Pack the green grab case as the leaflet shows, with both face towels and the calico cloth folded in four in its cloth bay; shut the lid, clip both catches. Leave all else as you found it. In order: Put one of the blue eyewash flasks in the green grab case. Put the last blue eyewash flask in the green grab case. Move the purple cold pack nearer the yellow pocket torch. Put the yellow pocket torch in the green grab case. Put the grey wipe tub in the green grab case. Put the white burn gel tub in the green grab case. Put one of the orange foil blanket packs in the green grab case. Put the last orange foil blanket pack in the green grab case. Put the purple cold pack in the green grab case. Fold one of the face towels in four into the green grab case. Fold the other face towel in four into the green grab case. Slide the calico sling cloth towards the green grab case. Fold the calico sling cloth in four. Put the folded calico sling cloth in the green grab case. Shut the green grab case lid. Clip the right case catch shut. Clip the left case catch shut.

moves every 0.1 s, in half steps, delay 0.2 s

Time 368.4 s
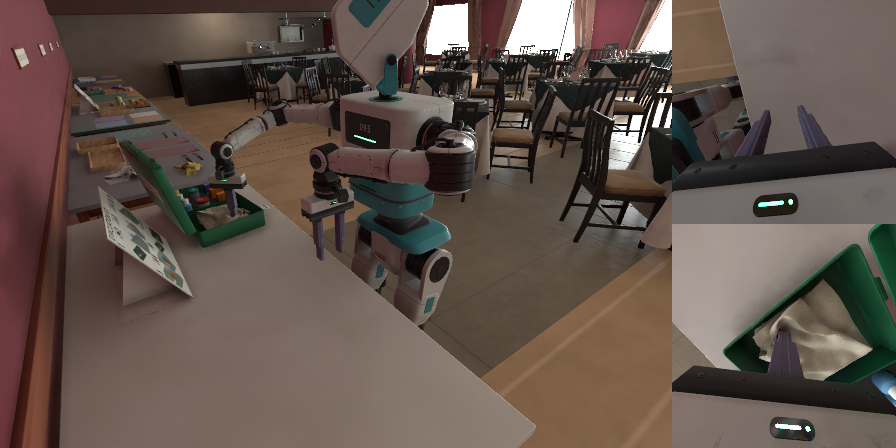C528 R394660567500600500401500512000e441573622 L492633454500600500418500443050e550557406

R493490532500522500500
R502492534500520500500
R504494534500520500500
R505500532500518500500
R508504527500516500500
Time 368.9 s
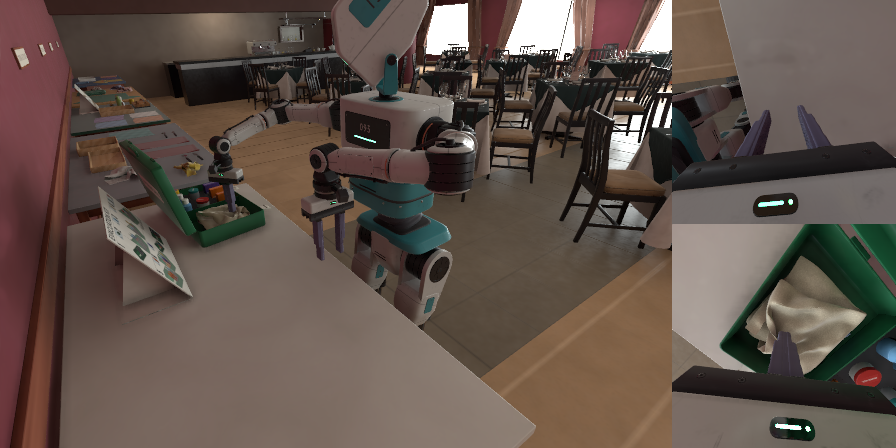C528 R391657575500600500405500532000e444572626 L492633454500600500418500443050e550557406

R511512514
R515516501
R519510492
R520502489
R520498487
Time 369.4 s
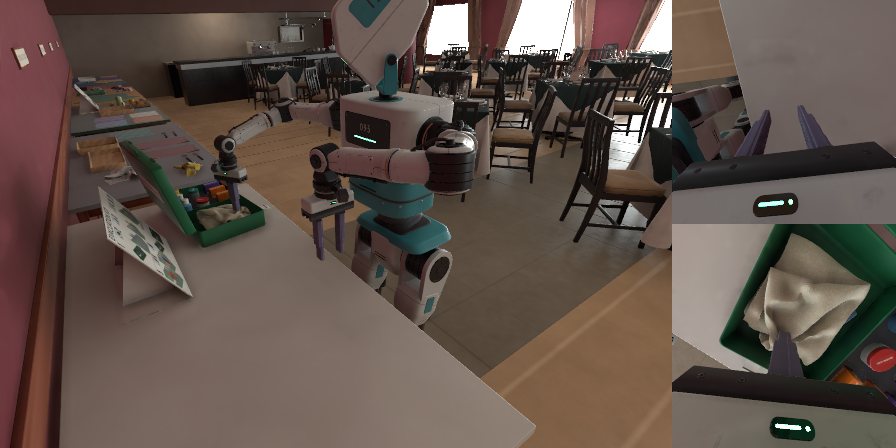C528 R393659580500600499409500542000e447571629 L492633454500600500418500443050e550557406

R520498487
R520498487
R522498487
R522496487
R520494487
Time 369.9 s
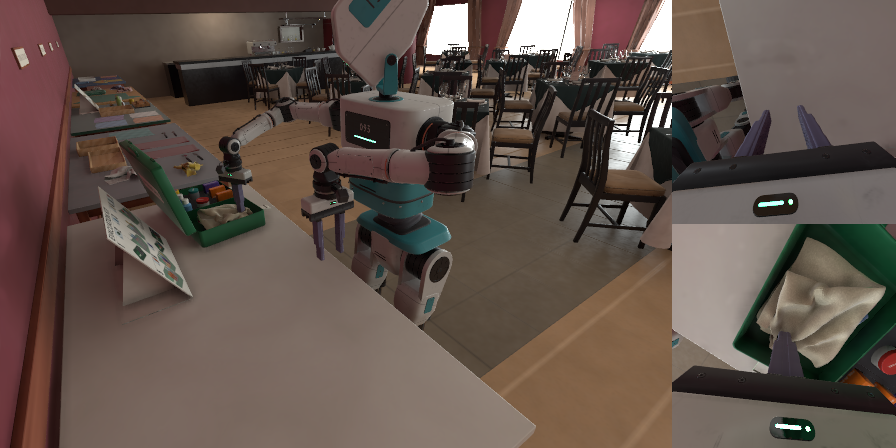C528 R399659577500600500409500542000e448571631 L492633454500600500418500443050e550557406

R518492488
R518492488
R517492486
R517490486
R514482489
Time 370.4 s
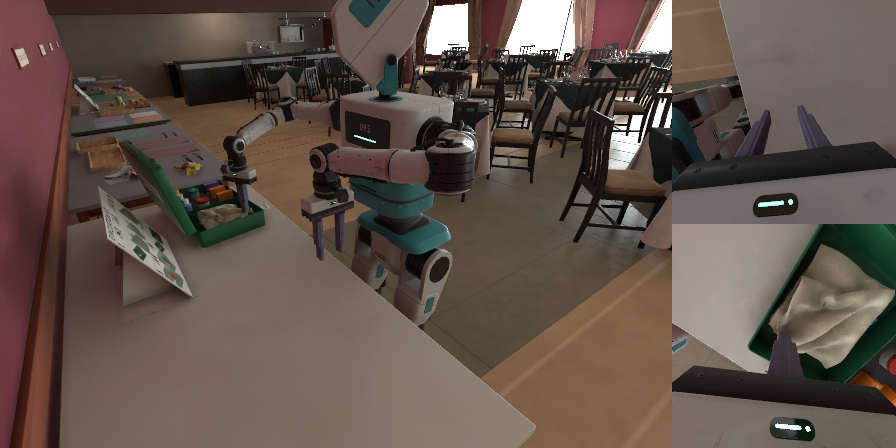C528 R404657574500600500409500542000e449571631 L492633454500600500418500443050e550557406

R508472492
R501464496
R491460498
R475464499
R459472499
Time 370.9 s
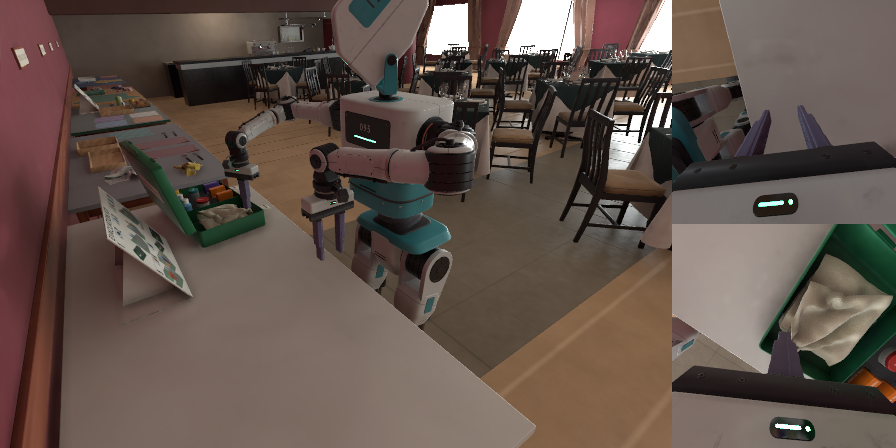C528 R407651571500600500409500542000e449570632 L492633454500600500418500443050e550557406

R447482500e478494476 Le502500500
R441490501
R439492501
R439494501
R439492501
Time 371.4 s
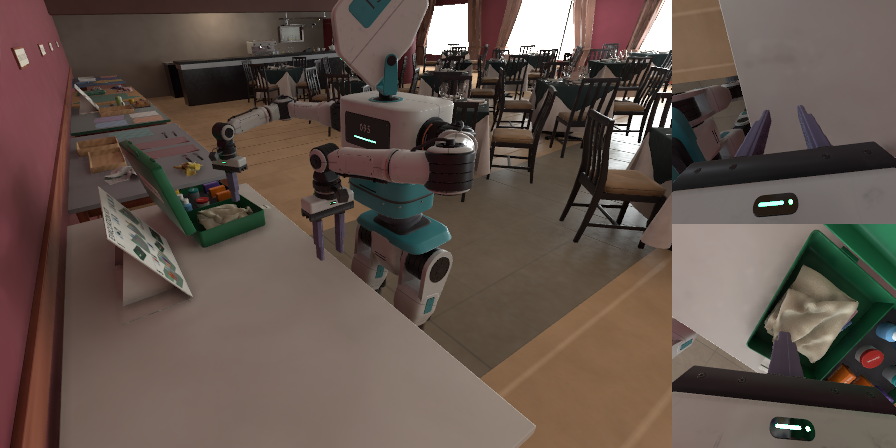C528 R395644571501600499409501542000e445569627 L492633454500600500418500443050e550557406

R441492501
R453494500
R467496501
R484498502
hold
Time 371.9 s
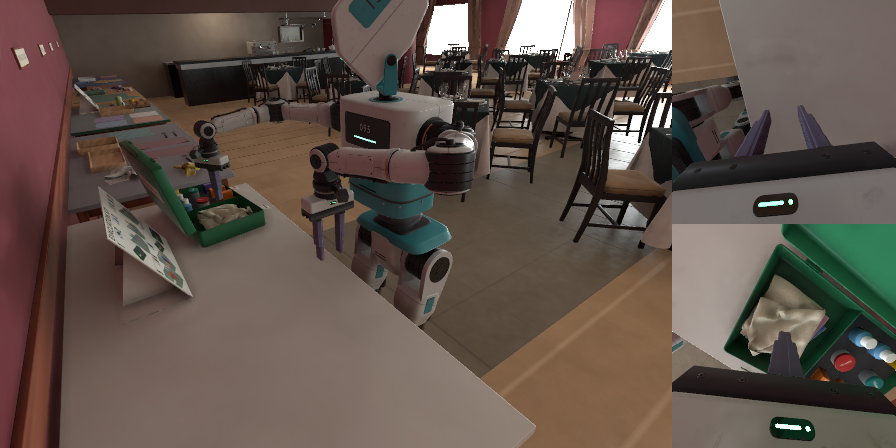C528 R380642571501600499409501542000e438569618 L492633454500600500418500443050e550557406

hold
hold
R504506491500504502500
R512514481500508502500
R522524470500510500500
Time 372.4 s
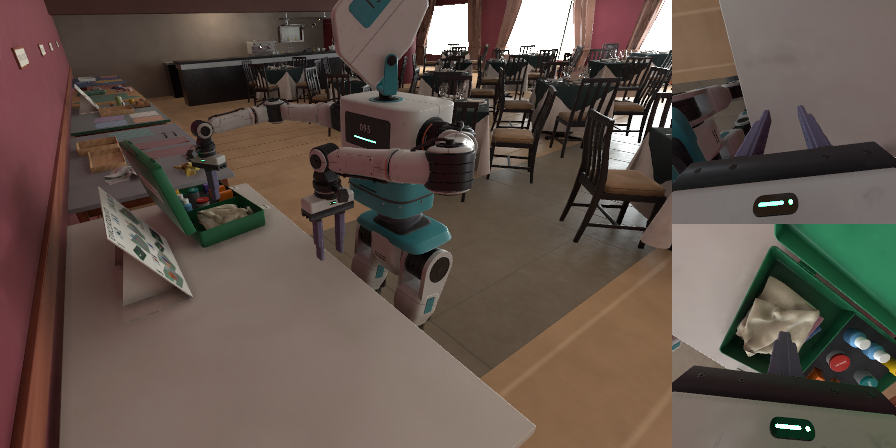C528 R378642571500600500410500543000e438569617 L492633454500600500418500443050e550557406

R525528464500514500500
R526530461500514500500
R526530461500514500500
R525534466500512500500e493504487
R520534471500510500500e493500487
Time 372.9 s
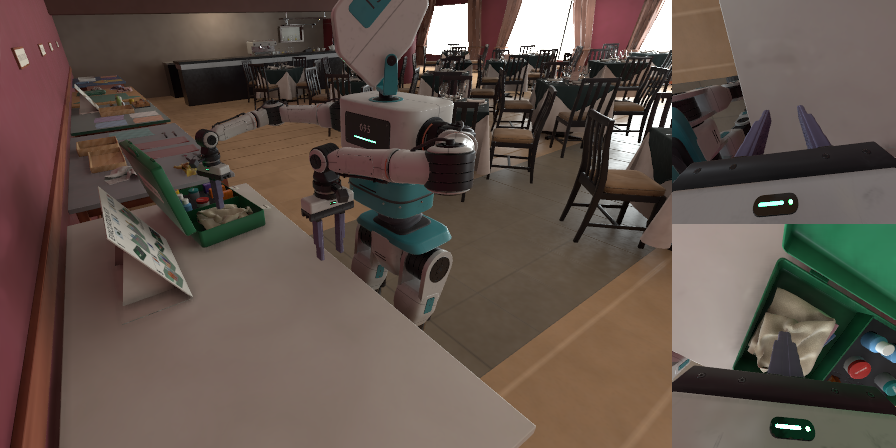C528 R384649562499600500415499553000e437571616 L492633454500600500418500443050e550557406

R511534483500506500500e496508491
R503536493e496514491
R502536500e496508493
R500534500500502500500e499508496
R490522494500506500500
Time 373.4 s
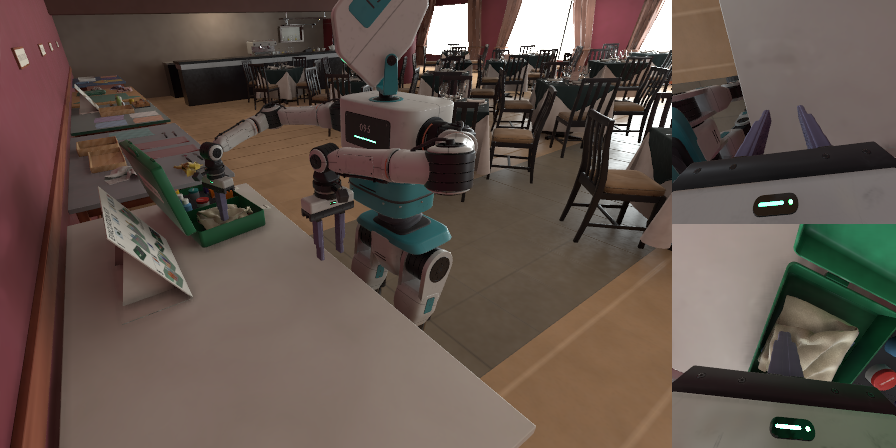C528 R388659557500600501419499558000e435573613 L492633454500600500418500443050e550557406

R483512489500508500500
R481504488500510500500
R481502488500512500500
R478500486500512500500
R478502486500510500500
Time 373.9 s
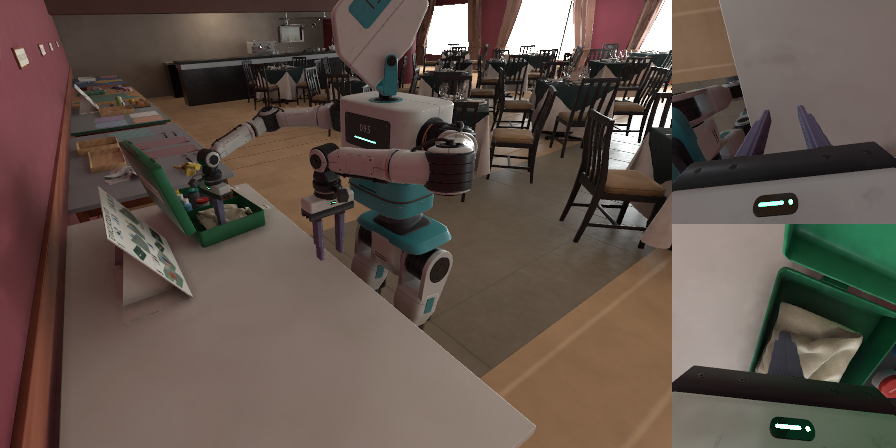C528 R384663555500600501423499564000e434575608 L492633454500600500418500443050e550557406

R478502486498510502500
R478500486498512502500
R479496488500512500500
R483492487500510500500
R488478492
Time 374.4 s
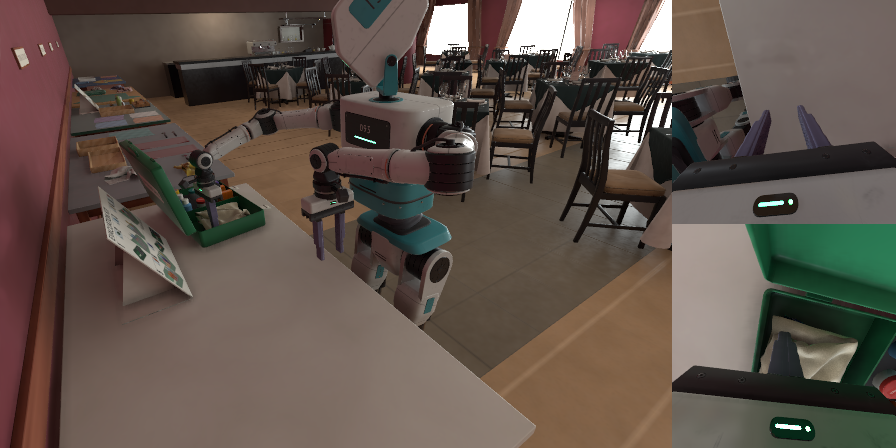C528 R378663551500600500430500572000e431576602 L492633454500600500418500443050e550557406

R496462499
R498454502
R497454507
R491460525
R484466540
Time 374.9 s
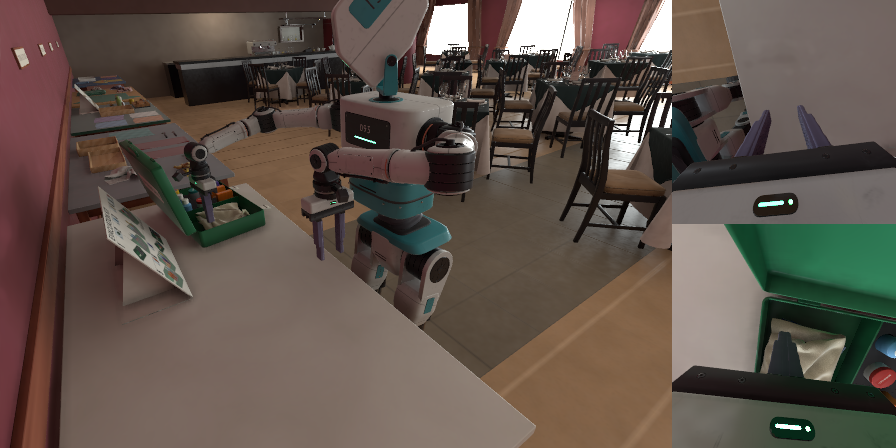C528 R376654550499600500433500574000e431574601 L492633454500600500418500443050e550557406

R480470548e506484519
R481474551e506486519
R479474554e506486519
R479474552
R484480540
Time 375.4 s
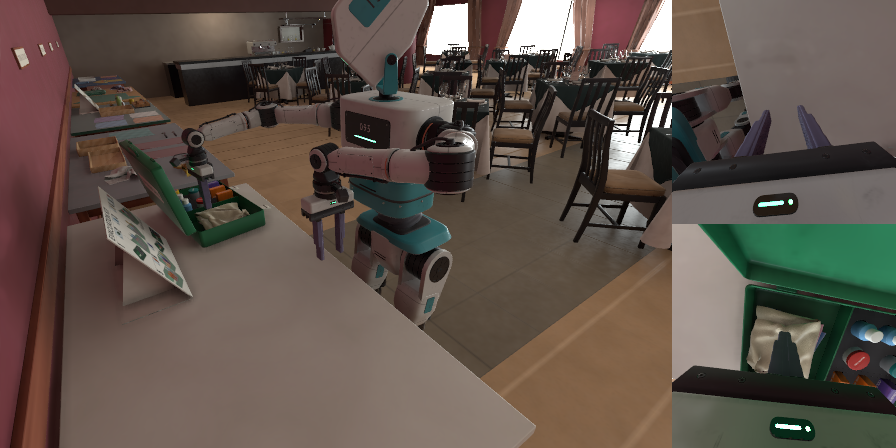C528 R372646562500600500433500574000e432570606 L492633454500600500418500443050e550557406

R490488529
R495494513
hold
R500500500
hold
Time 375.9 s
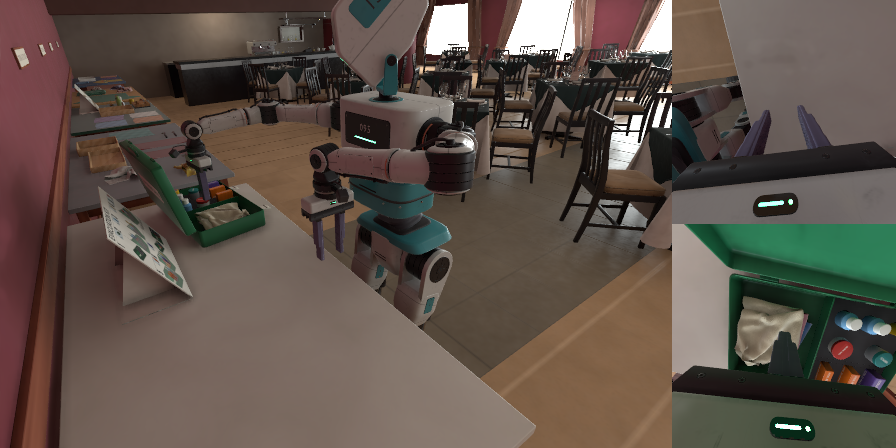C528 R369642570500600500433500574000e433569609 L492633454500600500418500443050e550557406

R502502500
R516510490
R535522482502502500500
R553534472500504500500
R566544465500504500500
R568548464500504498500
R560548468500504498500
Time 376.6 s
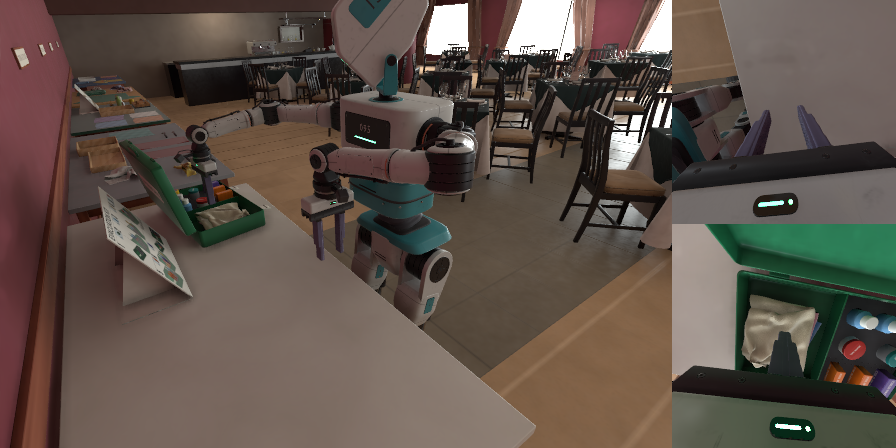C528 R376646566499600501434499575000e435570612 L492633454500600500418500443050e550557406

R536540480
R514532491
R504526499
R500522500
R500516500
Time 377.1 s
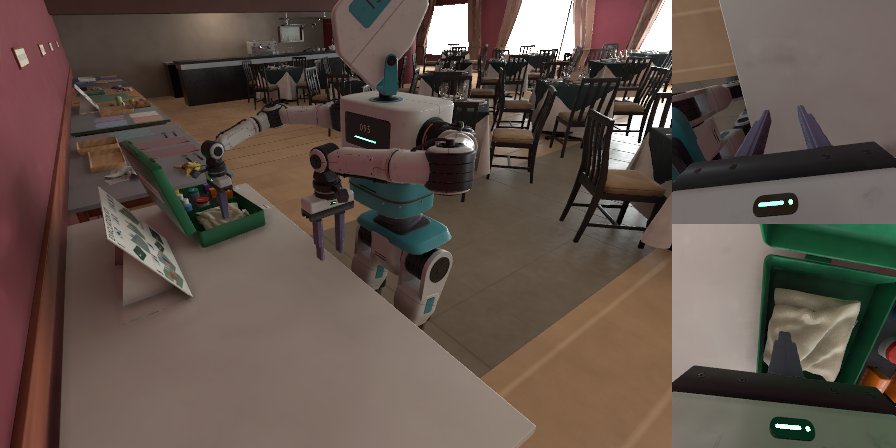C528 R388658560500600501436499577000e436573614 L492633454500600500418500443050e550557406

R500510500
hold
R500502500
hold
hold
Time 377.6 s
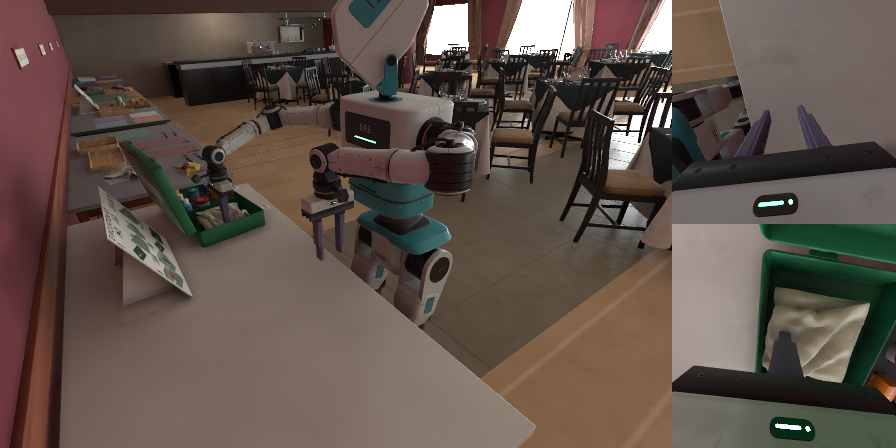C528 R388662560500600501436500577000e436575614 L492633454500600500418500443050e550557406

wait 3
R498500498
R495500495
R492500494
R490500492
R490500490
R490500490
R490500490
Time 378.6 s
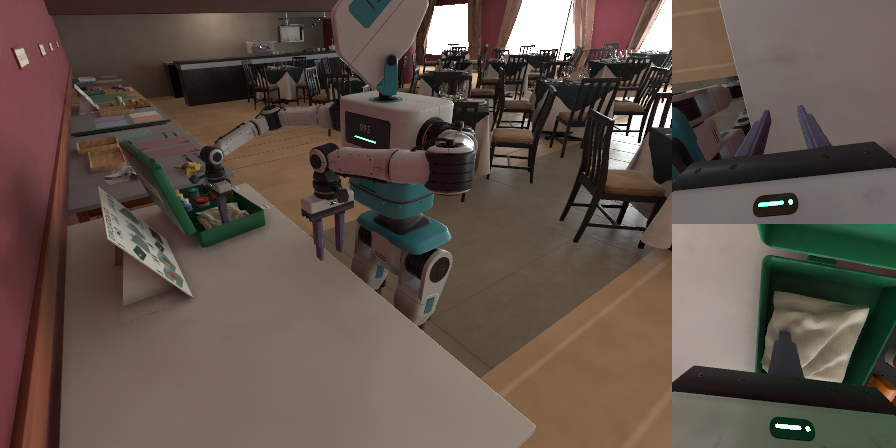C528 R387662558500600501436500576000e435575612 L492633454500600500418500443050e550557406

R490500490
R490500492e495496489
R490500492498502500500e493494487
R492500492
R495500495500500500500
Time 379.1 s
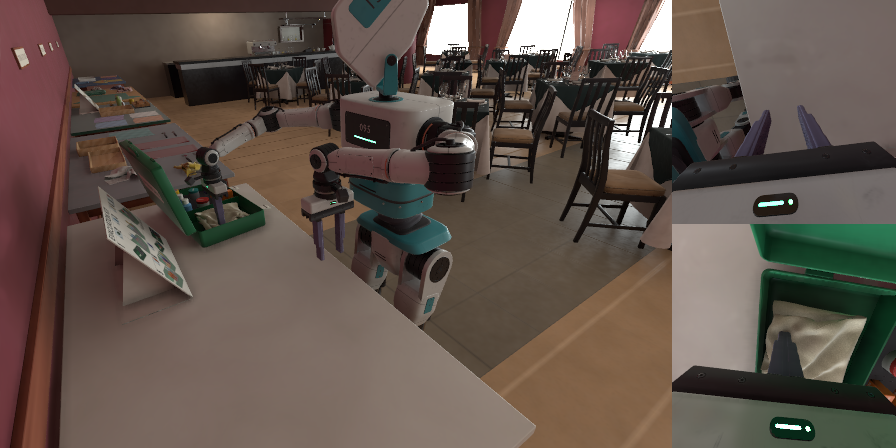C528 R384662556500600501436500577000e434575608 L492633454500600500418500443050e550557406

hold
hold
hold
hold
hold
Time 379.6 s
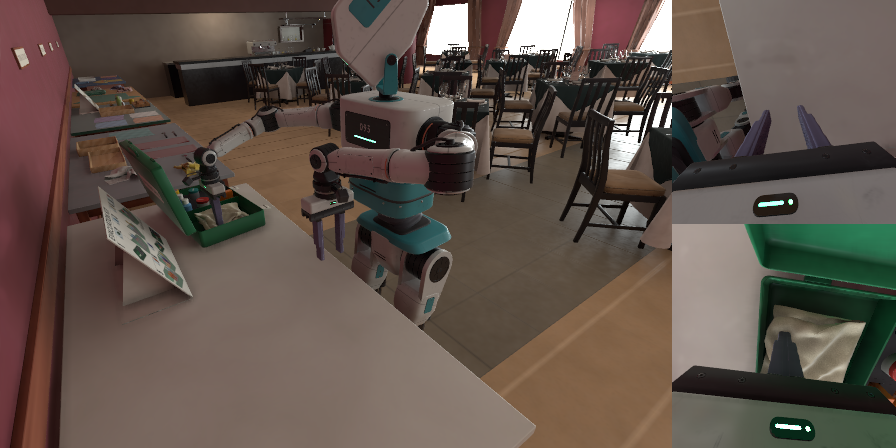C528 R383662555500600500436500577000e433575607 L492633454500600500418500443050e550557406

R498500498
R495500497
R492502494
R492502492
R492500492
R490500492
R490500492
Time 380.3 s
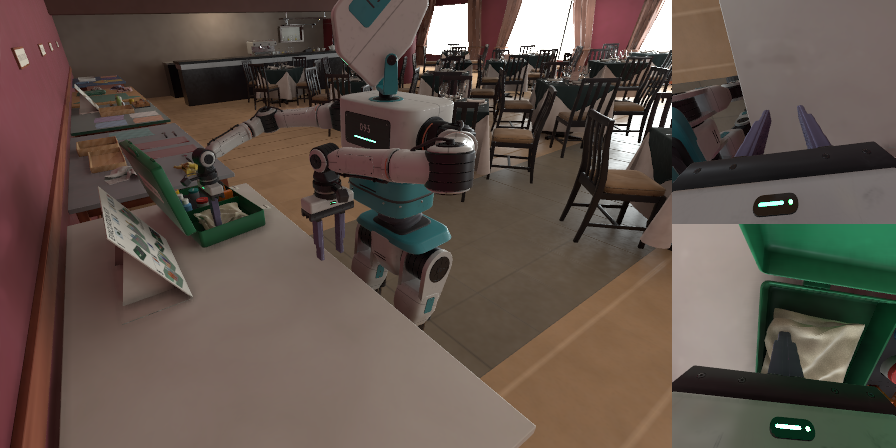C528 R381662553500600500436500577000e432575605 L492633454500600500418500443050e550557406

R492500492
R492500492
R492500492
R492500494
R495500495
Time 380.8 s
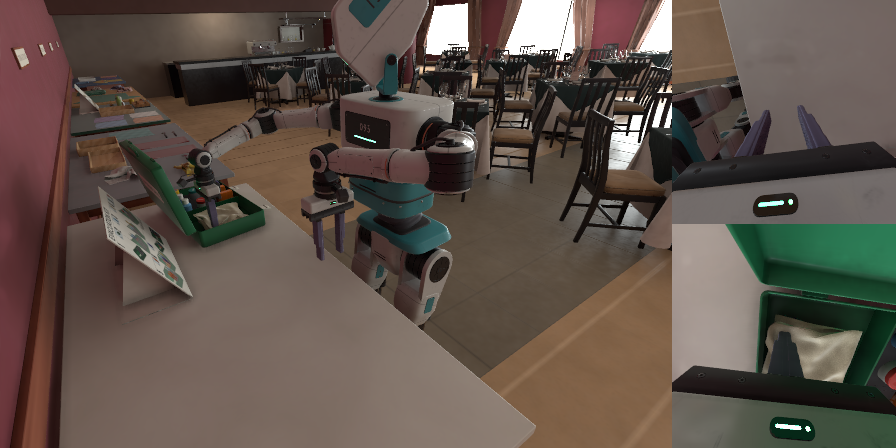C528 R379662551500600500436500577000e431576602 L492633454500600500418500443050e550557406

hold
hold
hold
R498476502500498502500
R505454505500498502510
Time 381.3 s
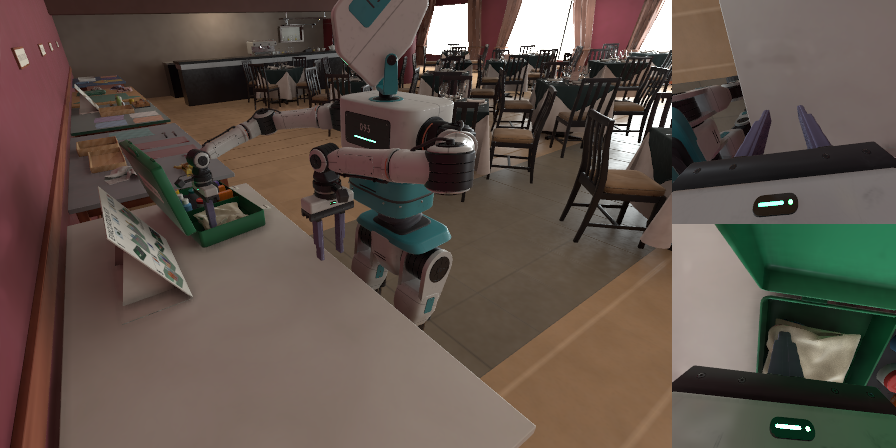C528 R378662550500600500436500577000e431576600 L492633454500600500418500443050e550557406

R533452511
R565464516500500500523
R589480521
R595494522500500498526
R571512517
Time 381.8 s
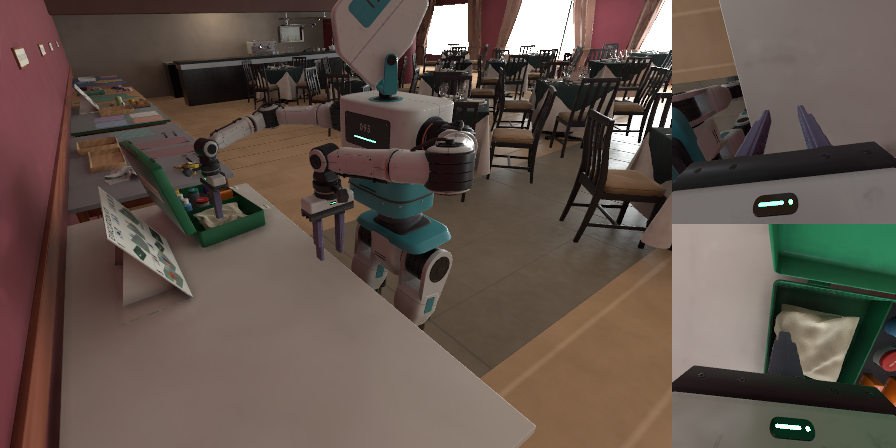C528 R387652553499600500435499576006e433572609 L492633454500600500418500443050e550557406

R541522509
R517518504
hold
hold
hold
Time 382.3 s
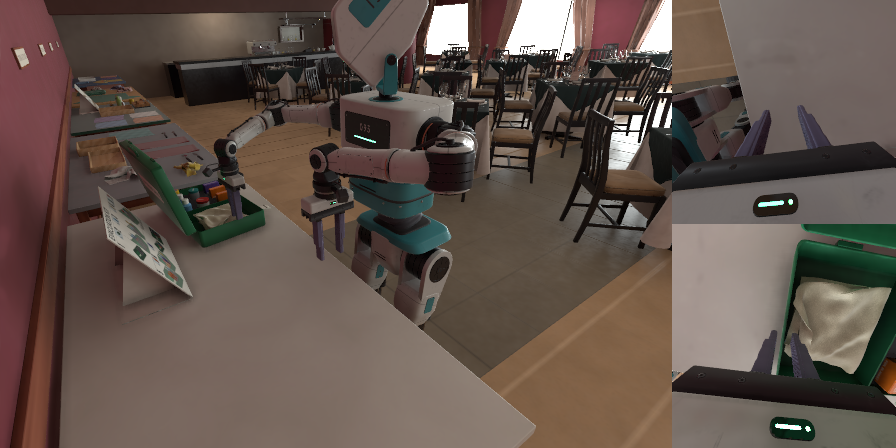C528 R401655556499600500435499576026e439572619 L492633454500600500418500443050e550557406

R500506500
R502512500
R502520500
R502524500
R502524500
R502522502e497496497
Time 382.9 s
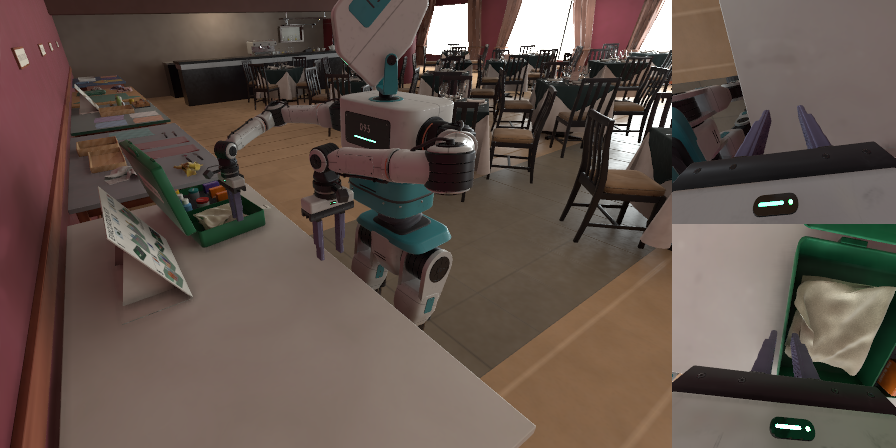C528 R401657556500600500435500576026e439573619 L492633454500600500418500443050e550557406

R505514503e500494502
R507504505
R510502508
R508500508500502498500
R508500508
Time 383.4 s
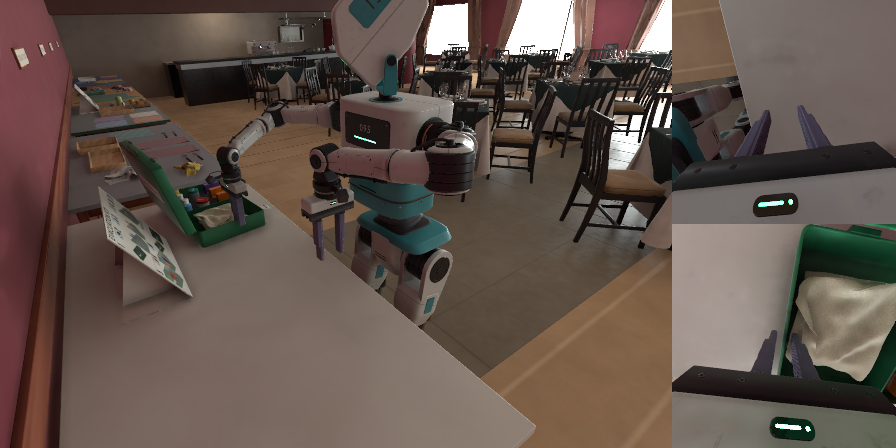C528 R402662556500600500435500576026e439573618 L492633454500600500418500443050e550557406

R510500508500500500500
R508500506
R505500505
hold
hold
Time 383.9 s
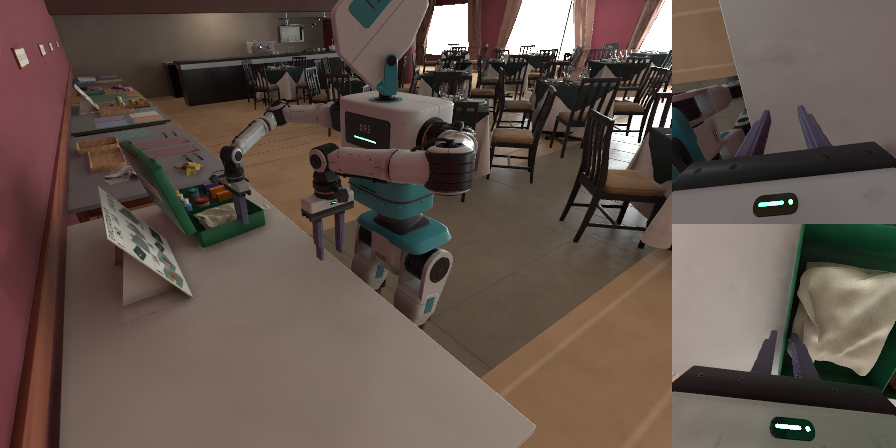C528 R404662558500600500436500577026e440573621 L492633454500600500418500443050e550557406

hold
R500504500
R498508502
R503508505
R508504506
R510502508
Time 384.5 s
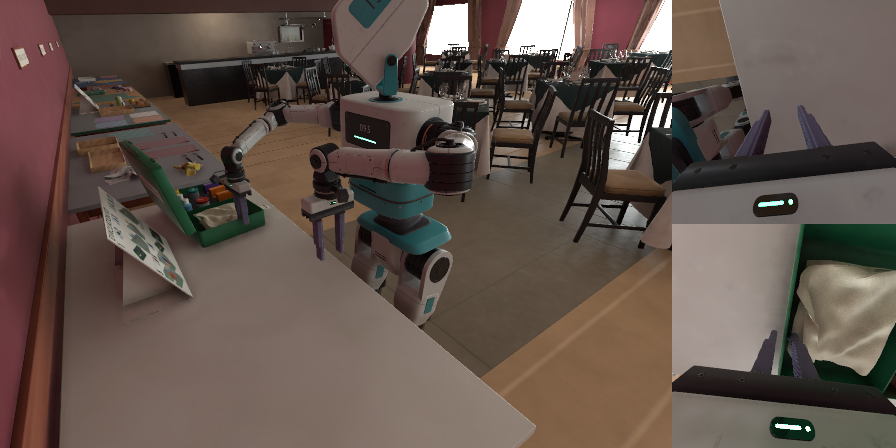C528 R405663559500600500436500577026e440573621 L492633454500600500418500443050e550557406

R510502510
R510502510
R510500510
R510500508
R508500508
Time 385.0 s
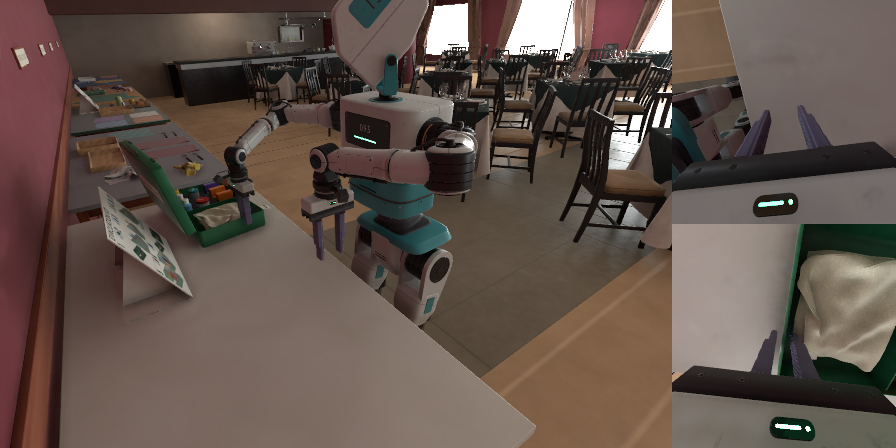C528 R407664561500600500436500577026e442573624 L492633454500600500418500443050e550557406

R508500506
R505500505
hold
hold
hold
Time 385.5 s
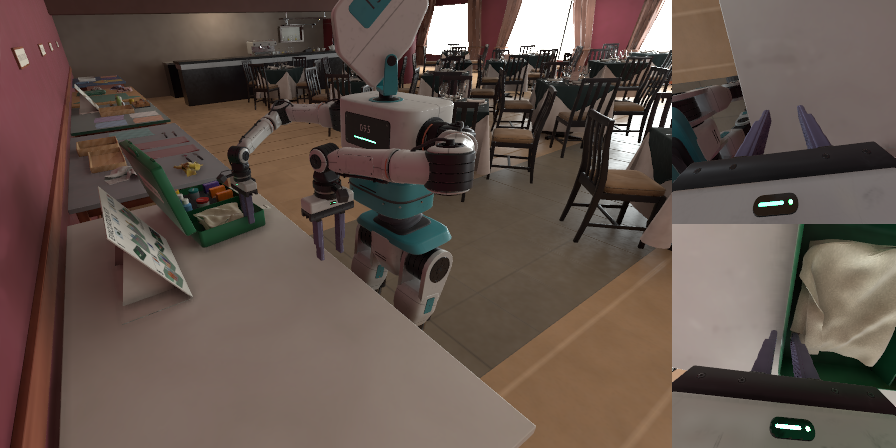C528 R409663563500600500436500577026e444572626 L492633454500600500418500443050e550557406

hold
R502482502
R501462504500500500496
R492452508
R476452512500500500487
R451470517
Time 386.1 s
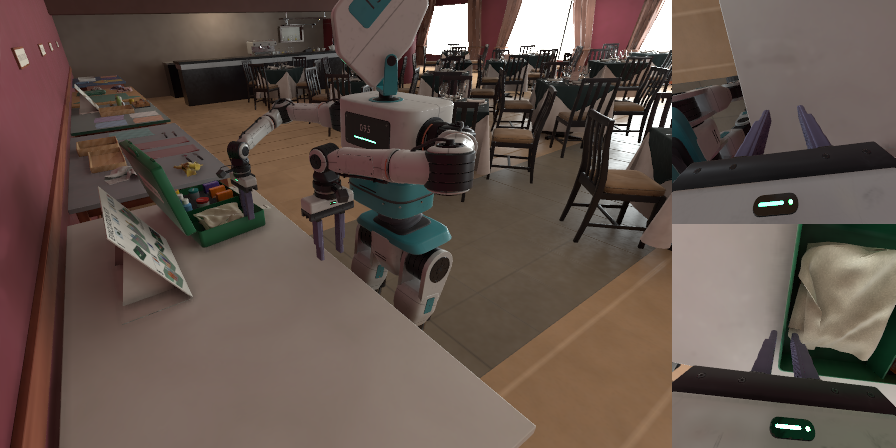C528 R409658564500600500436500577026e445572627 L492633454500600500418500443050e550557406

R433490523500500498494
R426500525
R428502524500500500495
R443500519500500502500
R460500513
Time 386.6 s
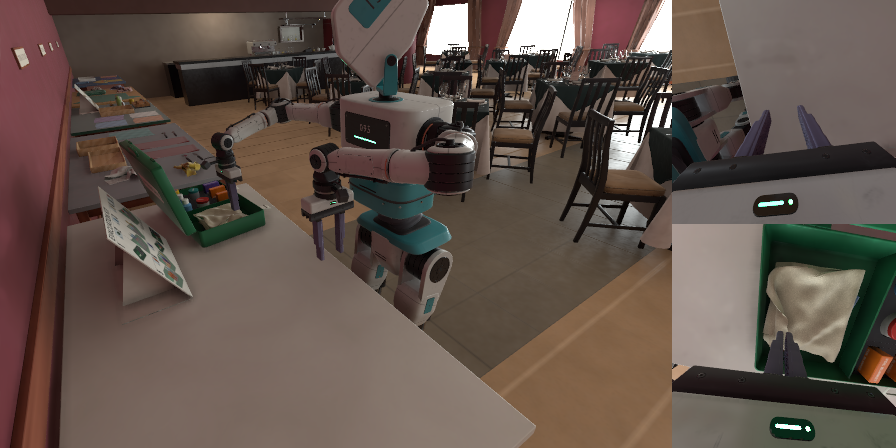C528 R394653570501600499436501577000e443571625 L492633454500600500418500443050e550557406

R479500507
hold
hold
hold
R509522504
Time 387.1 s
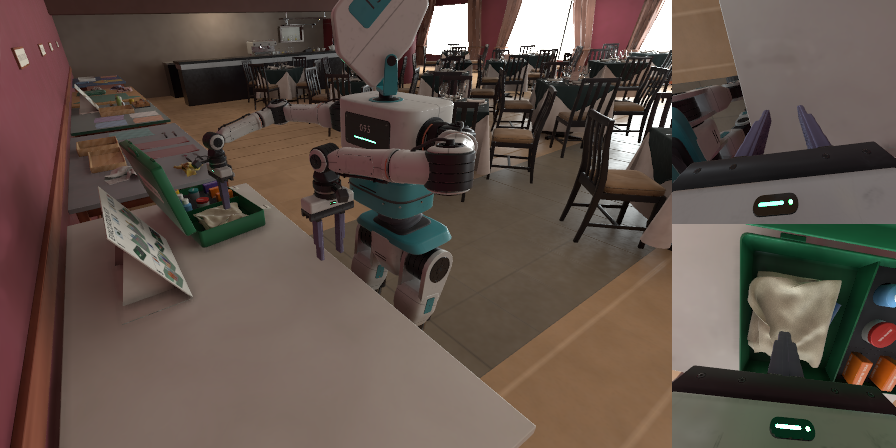C528 R386653572501600500436501577000e441571622 L492633454500600500418500443050e550557406

R516542507
R521540501502500502500
R521524491
R519510483
R515502484
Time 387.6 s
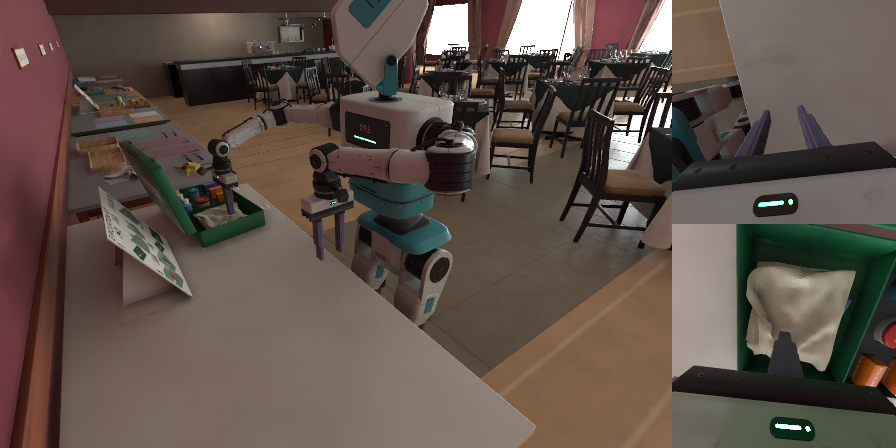C528 R390660572500600501436499577000e442573623 L492633454500600500418500443050e550557406

R514498482e498490498
R514496482e497492497
R513496483
R515498484
R514498482
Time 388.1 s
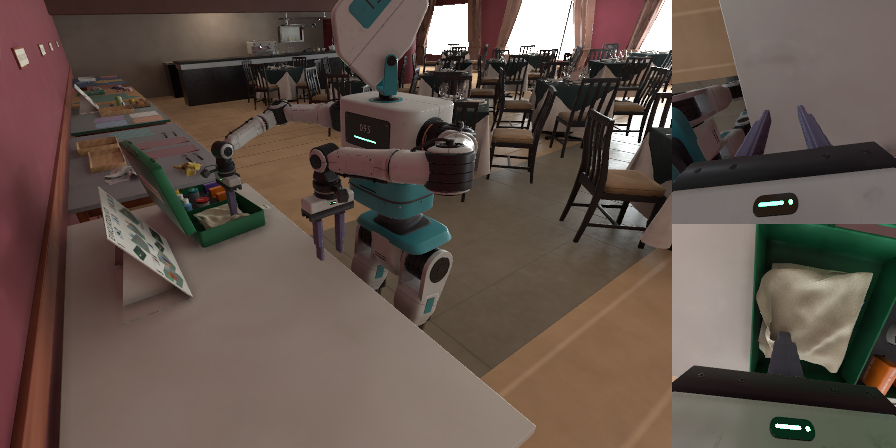C528 R394660568499600501436499577000e441572623 L492633454500600500418500443050e550557406

R515500484
R517502484
R515502484
R511502487
R508502492
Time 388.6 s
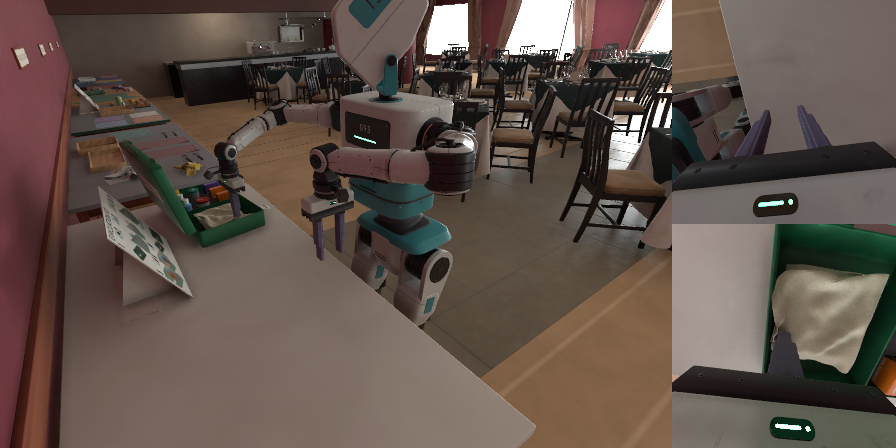C528 R398660563500600501436499577000e441572622 L492633454500600500418500443050e550557406

hold
hold
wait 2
R492478500
R479460499498500498500
R445470494
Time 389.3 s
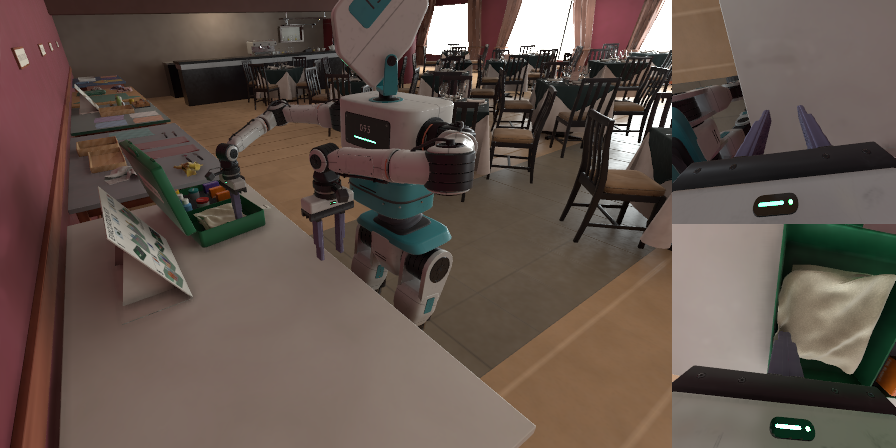C528 R400660562500600501436499577000e441573621 L492633454500600500418500443050e550557406

R420494489
R428516488
R453528492
R477530499
R492526500
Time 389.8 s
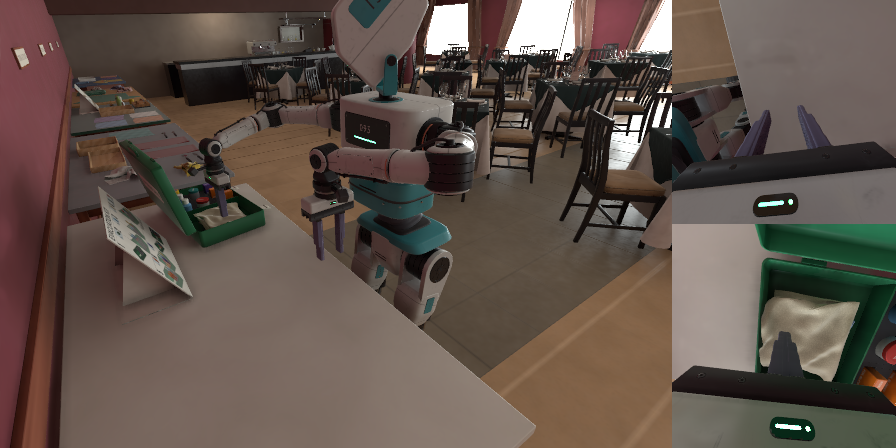C528 R385656560501600499436501577000e436573613 L492633454500600500418500443050e550557406

R495518497
R492506492
R490500492
R490500492
R490500490
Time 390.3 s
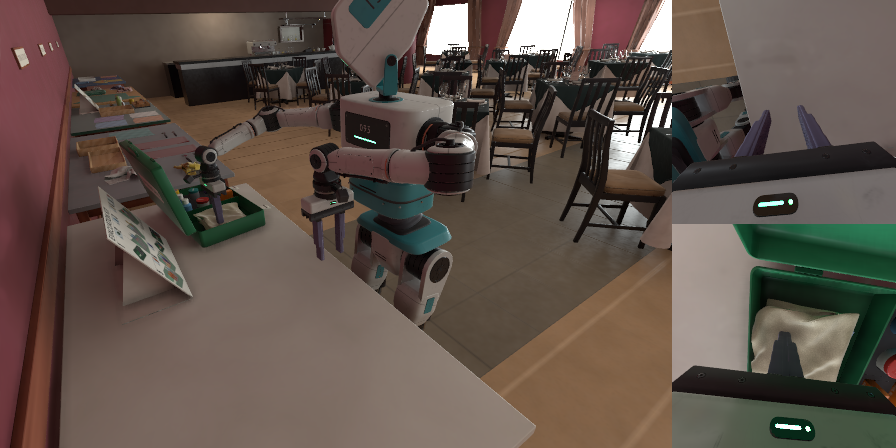C528 R382662559500600500436501577000e434575609 L492633454500600500418500443050e550557406

R490500490
R488500492e495494487
R490502492
R492500494
R495502495
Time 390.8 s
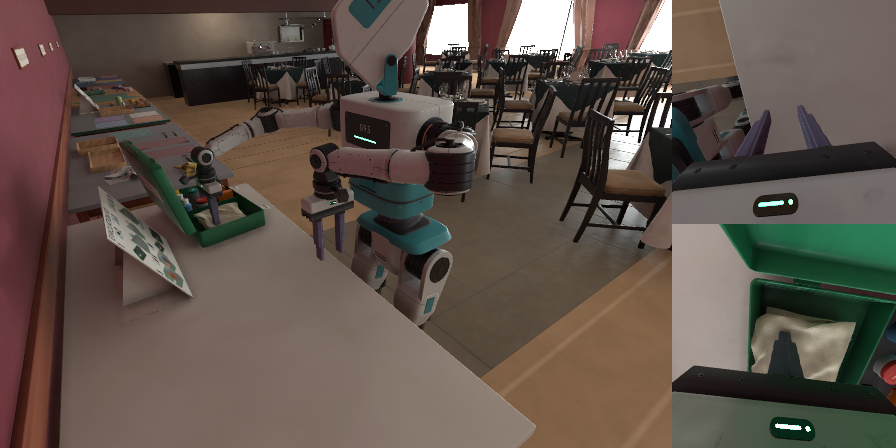C528 R379662556500600500436501577000e432575606 L492633454500600500418500443050e550557406

hold
hold
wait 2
R500502502
R500504500
R496504499
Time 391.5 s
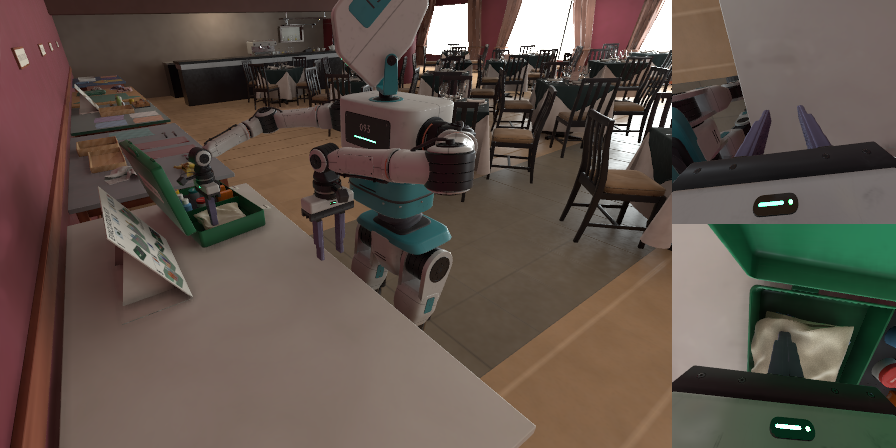C528 R378662555500600500436501577000e432575604 L492633454500600500418500443050e550557406

R493502495
R490502494
R490502494
R490500492
R490500494
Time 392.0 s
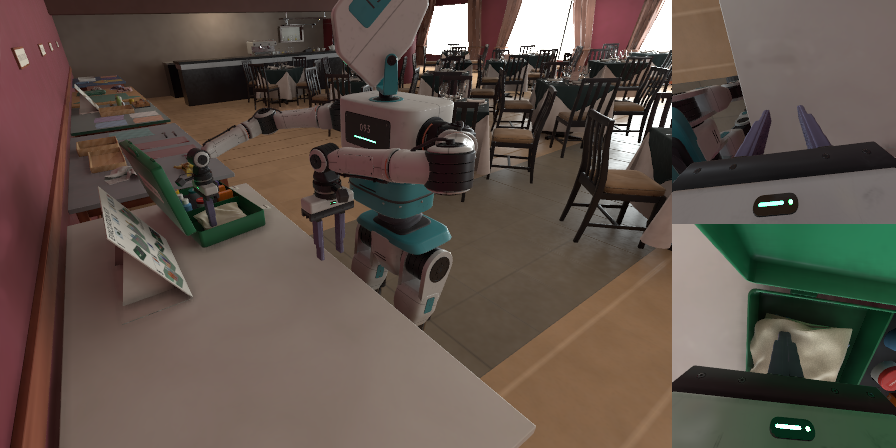C528 R376663555500600500436501577000e431576602 L492633454500600500418500443050e550557406

R492502494
R492502494
R492500494
R493500497
hold
